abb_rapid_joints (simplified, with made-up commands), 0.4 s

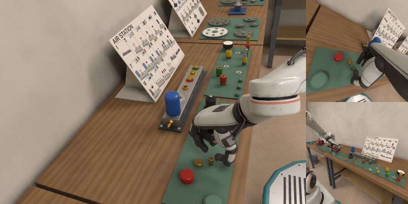R joints -49 5 105 -62 79 71, 495 309 37, 0 0 -100, 87 -49 0, 14, tips 24 40 154, 25 89 156, 9 62 104, -14 57 93, -30 56 83. Torso joints 249. Base. Camera 396 801 598, 38 -72 -58, -92 -37 -13
MoveAbsJ [-49.0,5.0,105.1,-62.4,79.1,71.3], v10, fine, tool0;
g_MoveTo 14.0;
Set_thumb [24.2,40.2,154.1];
Set_index [25.1,88.9,156.1];
Set_middle [8.9,62.1,104.0];
Set_ring [-13.8,57.5,92.7];
Set_little [-30.1,55.7,83.5];
Set_torso [249.3];
Set_base [0.0,0.0,0.0];

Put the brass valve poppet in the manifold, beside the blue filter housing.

MoveAbsJ [-49.0,5.5,106.2,-62.3,77.6,73.1], v40, fine, tool0;
g_MoveTo 11.9;
Set_thumb [24.3,43.0,154.8];
Set_index [24.2,90.2,156.5];
Set_middle [8.9,62.1,105.0];
Set_ring [-13.8,57.5,93.7];
Set_little [-29.5,55.7,84.2];
Set_base [-0.2,-0.2,0.0];
